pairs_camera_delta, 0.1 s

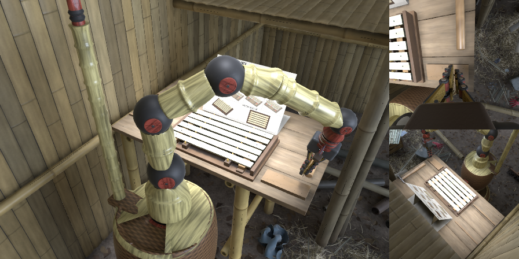R 420 151 1167, -13 64 76, 82 50 -28, 2. Base. Camera 1713, -2 -80 -61

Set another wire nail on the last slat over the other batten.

position x=-45 y=-21 z=+11 rotation rx=-0.8 ry=+0.4 rz=-0.5 grip=-2 | base forward=+0 left=+0 turn_left=+0.0
